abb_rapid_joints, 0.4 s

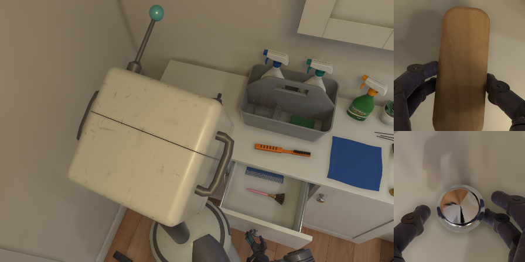R joints 90 10 7 119 -56 59 -89, 232 -55 662, 30 75 -59, -62 63 47, 42, tips 0 -28 95, 8 29 96, -8 20 97. L joints 162 38 -18 112 100 38 -24, 304 422 865, 21 39 -90, 62 -76 -18, 30, tips 0 22 95, 8 -19 96, -8 -19 97. Torso joints 213. Camera 15 -192 1973, 15 45 -88, 90 -44 -7
T_ROB_R: MoveAbsJ [90.1,9.6,6.7,118.6,-56.2,59.1,-89.0], vmax, fine, tool0;
T_ROB_R: g_MoveTo 41.5;
T_ROB_R: Set_thumb [0.0,-28.2,95.4];
T_ROB_R: Set_index [7.6,29.2,96.4];
T_ROB_R: Set_middle [-7.6,20.0,96.9];
T_ROB_L: MoveAbsJ [162.4,37.7,-18.0,111.5,100.4,38.1,-23.8], vmax, fine, tool0;
T_ROB_L: g_MoveTo 29.5;
T_ROB_L: Set_thumb [0.0,21.9,95.3];
T_ROB_L: Set_index [7.6,-18.9,96.3];
T_ROB_L: Set_middle [-7.6,-19.0,96.5];
Set_torso [212.9];

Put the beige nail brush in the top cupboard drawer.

T_ROB_R: MoveAbsJ [90.1,9.7,6.6,118.6,-56.3,59.2,-89.0], vmax, fine, tool0;
T_ROB_R: g_MoveTo 55.4;
T_ROB_R: Set_thumb [0.0,-33.2,95.5];
T_ROB_R: Set_index [7.6,33.5,96.5];
T_ROB_R: Set_middle [-7.6,32.4,96.7];
T_ROB_L: MoveAbsJ [164.8,29.5,-9.1,129.5,93.3,32.8,-13.5], vmax, fine, tool0;
T_ROB_L: g_MoveTo 14.8;
T_ROB_L: Set_thumb [0.0,-8.1,79.7];
T_ROB_L: Set_index [7.6,7.0,85.4];
T_ROB_L: Set_middle [-7.6,7.0,85.6];
